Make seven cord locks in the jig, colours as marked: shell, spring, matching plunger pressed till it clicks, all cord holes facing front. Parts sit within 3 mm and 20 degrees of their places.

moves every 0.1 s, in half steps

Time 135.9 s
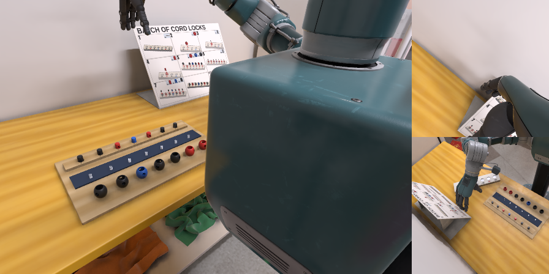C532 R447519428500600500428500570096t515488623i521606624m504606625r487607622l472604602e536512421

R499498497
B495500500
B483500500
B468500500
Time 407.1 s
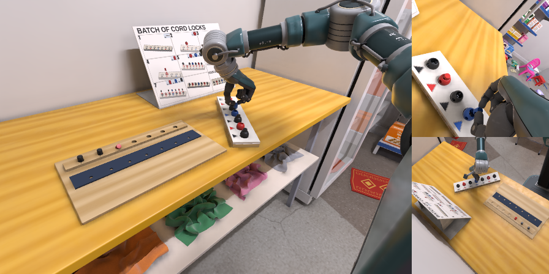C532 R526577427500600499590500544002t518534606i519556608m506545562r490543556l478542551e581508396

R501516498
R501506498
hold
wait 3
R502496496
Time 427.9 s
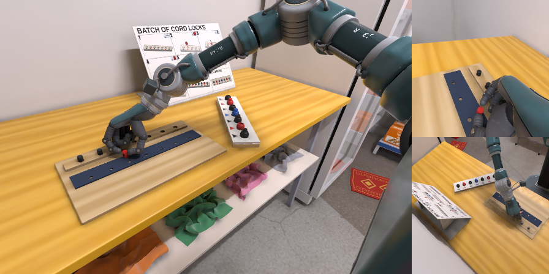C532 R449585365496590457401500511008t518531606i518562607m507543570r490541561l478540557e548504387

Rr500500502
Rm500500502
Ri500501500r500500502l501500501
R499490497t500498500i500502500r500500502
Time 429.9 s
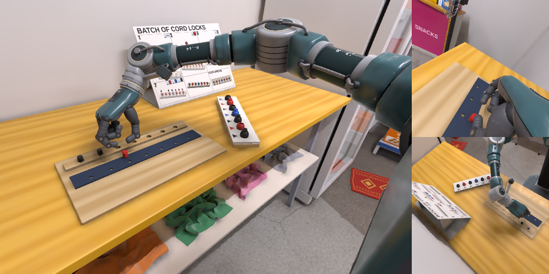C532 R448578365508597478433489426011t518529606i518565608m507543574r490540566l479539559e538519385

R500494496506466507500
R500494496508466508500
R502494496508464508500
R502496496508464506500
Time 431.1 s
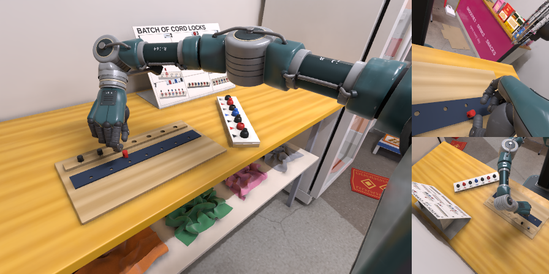C532 R448578365501600498508498400011t518529606i518565608m507543574r490540566l479539559e520523371

R501512494505480504500
R502510496504488502500
hold
R502500496
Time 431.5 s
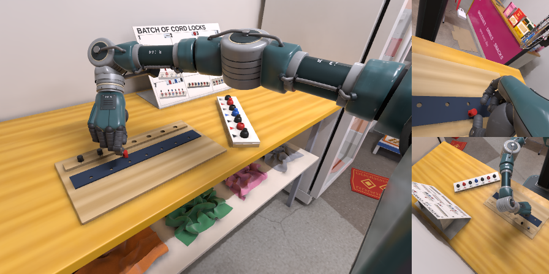C532 R448580365500600500516500401011t518529606i518565608m507543574r490540566l479539559e518524368

hold
Ri500501500
R503506497500504500500t499499500
R503514497500510500500
R505520498500512500500t500499500
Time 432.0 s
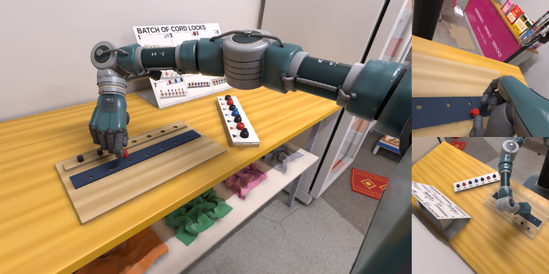C532 R449582365500600500511500401012t517528606i518566608m507543574r490540566l479539559e519524370

R504520495
R502514496
R500506496
R502502496
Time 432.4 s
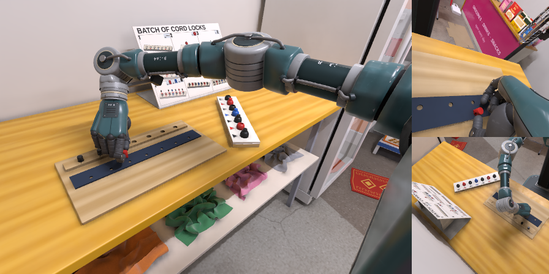C532 R449585365500600500509500400012t518528606i518566608m507543574r490540566l479539559e520526371

hold
hold
hold
R501496498
hold
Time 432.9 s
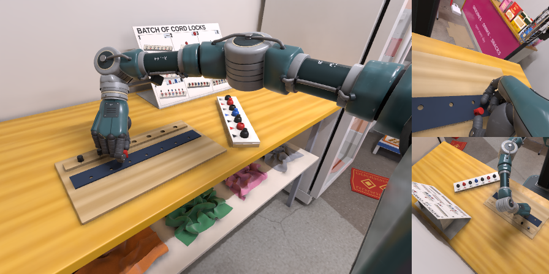C532 R449585365500600500509500400012t518528606i518566608m507543574r490540566l479539559e520525371

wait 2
Rt500503500i500497500
Rt500505500i500495500
hold
Ri500495500
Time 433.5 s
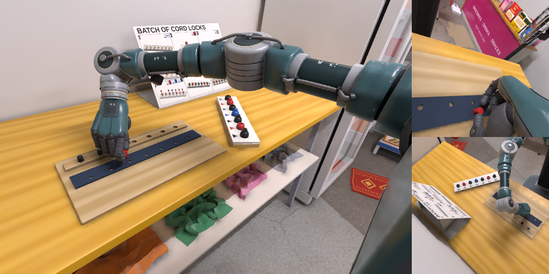C532 R449585365500600500509500400006t518531606i518562608m507543574r490540566l479539559e520525371

Rt500502500i501495500
Ri501495500
Rt500502500i501495500
Rt500499499i500499499
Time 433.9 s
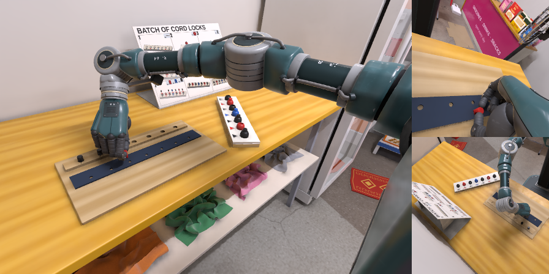C532 R449585365500600500509500400003t518533607i519557608m507543574r490540566l479539559e520525371

Rt500502498i500498498m500500499r500500499l500500499
Rt501505497i501496497m500500497r500500497l500500497
Rl501500497
Rt501505498i501495498m500500497r500500497
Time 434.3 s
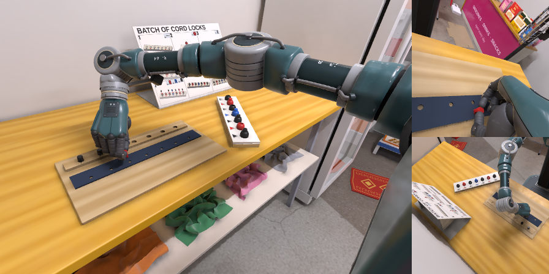C532 R449585365500600500509500400001t518534606i519557607m507544571r490540563l479539557e520525371

Rm500500497r500500497l501501498
Ri500494498m500500497l500500498
Rm500500497r500500497l500500498
R502496496m500500497r500500497l500500498
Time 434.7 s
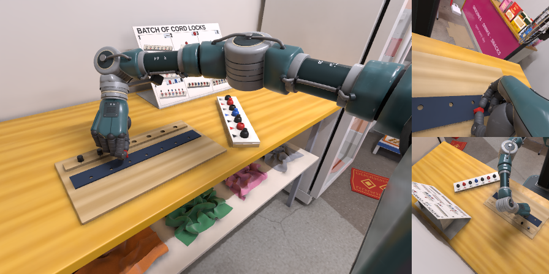C532 R449585365500600500509500400001t518534606i519557608m507544568r490540560l479539555e520525371

R500482496
R503466497500498500500t500505498m500500497r500501498l500501498
R519450506500488500500
R537446516500476500500
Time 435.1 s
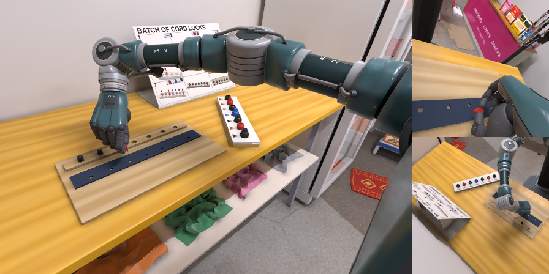C532 R450578366500600500513500401001t518534606i518556608m507544564r490541558l479540552e521522372

R547460518500468500500m500501498r499501499l500501499
R548478519500464500500
R548488521500462500500
R545492522501462498500r500501499l500501499
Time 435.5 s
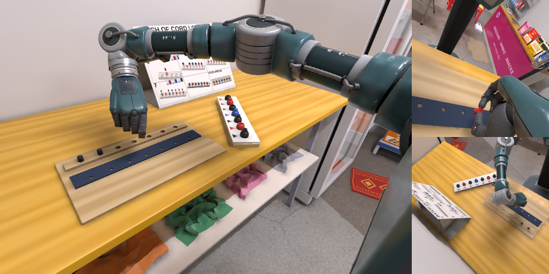C532 R460572371499600500539500408001t517534606i518556608m507545563r490542557l478541552e526518376

R547494523501462498500
R548496521500462500500
R549498522500462500500
R549500522501462498500e525486513
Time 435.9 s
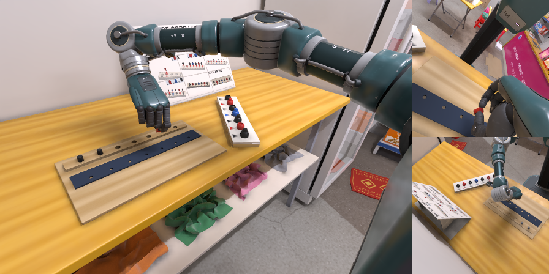C532 R471571376499600499564500423001t517534606i518556608m507545563r490542556l478542551e531516380

R551502522501462498500e523478512
R551502522501464498500e526472511
R551498522500464500500e529476515
R549496522500462500500e527474512
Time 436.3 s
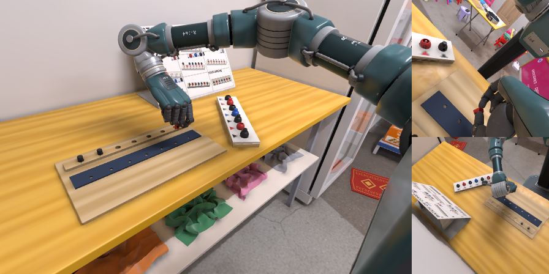C532 R482572382499600500583500444001t517534606i518556608m507545563r490542556l478542551e538510383

R550498520501462498500e527468508
R549498517501462498500
R548498519500462500500
R547498523500462500500
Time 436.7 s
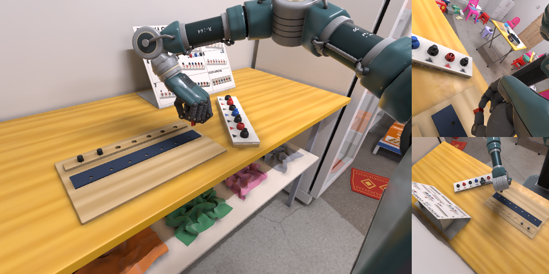C532 R493571387499600499595500470001t517534606i518556608m507545563r490542556l478542551e545504386

R547498523503464499500
R547498523503464499500
R547496523500462500500
R549498522500462500500
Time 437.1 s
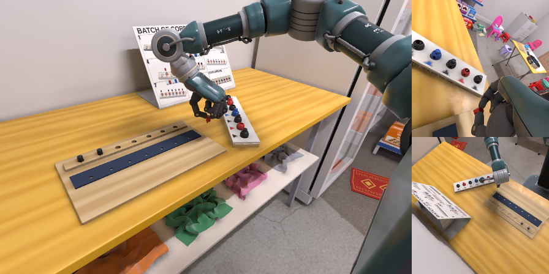C532 R503571392499600500600501498001t517534606i518556608m507545563r490542556l478542551e555501390

R548500521501462498500
R548504521501462498500e546490509
R548502521500464500500
R550498520500464500500
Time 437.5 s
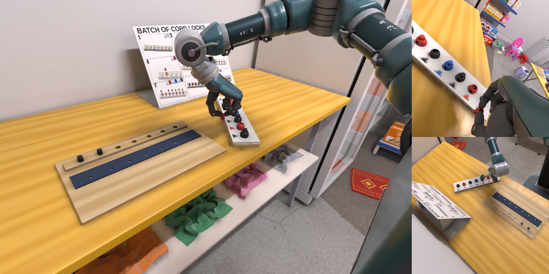C532 R514572398499600499596501527001t517534606i518556608m507545563r490542556l478542551e566499392

R556496522503466499500
R559498524503470499500
R551500522500482500500
R536502518
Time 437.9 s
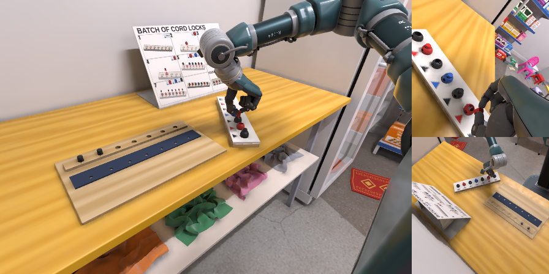C532 R526572403499600500588501547001t517534606i518556608m507545563r490542556l478542551e581499394

R518502508
R504500500
hold
hold
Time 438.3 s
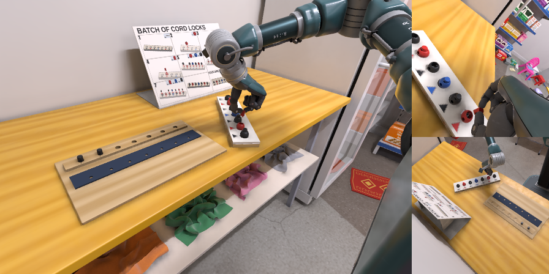C532 R528572405500600500588501547001t517534606i518556608m507545563r490542556l478542551e583499394

R497492497
R491484496500496500500
R475486498503486499500
R461494498503476499500
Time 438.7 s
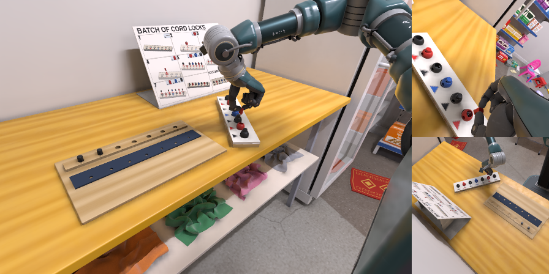C532 R526570405500600500586500551001t517534606i518556608m507545563r490542556l478542551e582498393

R459500499501470498500e474490495
R465500500503466499500
R469500502503464499500
R469498502503462499500
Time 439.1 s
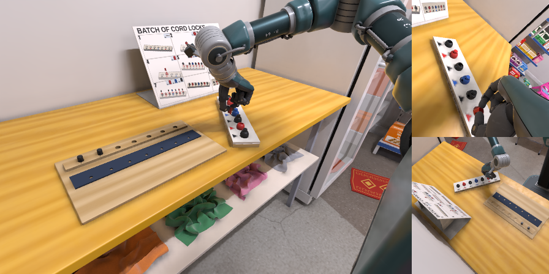C532 R518570405501600501571498570001t517534606i518556608m507545563r490542556l478542551e577497392

R465498500503462499500
R464498497502464501500
R465498496502464501500
R467500496503464499500
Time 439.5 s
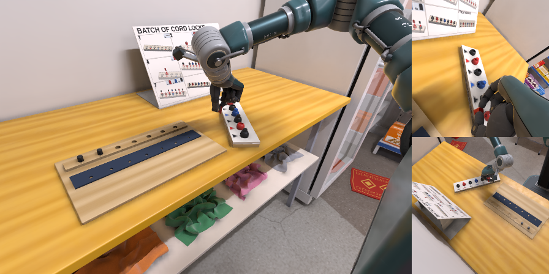C532 R510570405501600503549497587001t517534606i518556608m507545563r490542556l478542551e575496392

R467500496503464499500
R469498497503462499500
R469496497503462499500
R466496498502464501500
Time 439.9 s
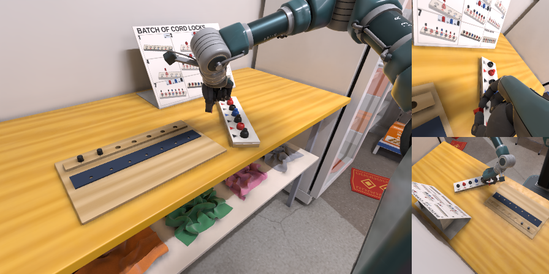C532 R503570405501600505522495597001t517534606i518556608m507545563r490542556l478542551e574496392

R466498498502464501500e498498499
R468498499503464499500e503494499
R468498499503464499500
R466500498502464501500
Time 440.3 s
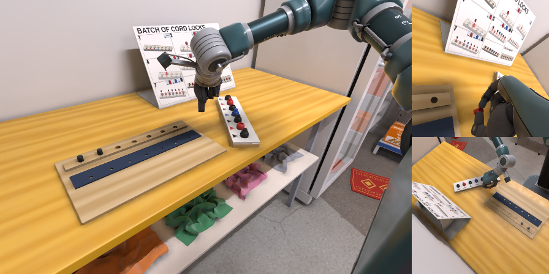C532 R495570406501600506494494600001t517534606i518556608m507545563r490542556l478542551e574495392

R466502498502464501500
R466504498503464499500
R466504498503464499500
R468506499502464501500
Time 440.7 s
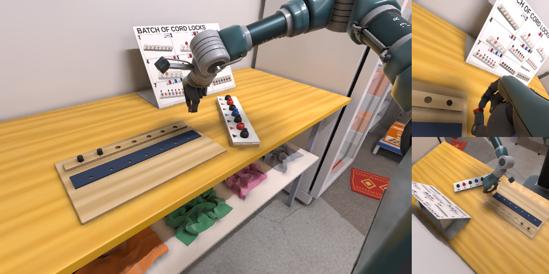C532 R487571406500600508467493594001t517534606i518556608m507545563r490542556l478542551e574497392

R470506500502464501500
R470508500503462499500
R470512498503462499500
R471516496500464500500
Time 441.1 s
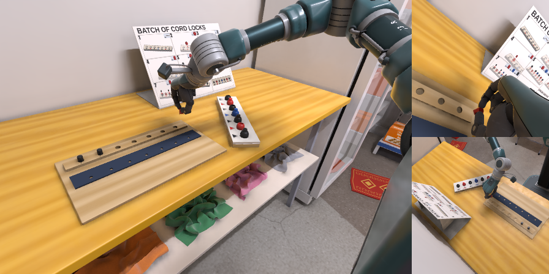C532 R481573406499600509442492581001t517534606i518556608m507545563r490542556l478542551e574499393

R473522497502464501500
R477530497502466501500
R487532499502478501500e494514504
R495530498500492500500
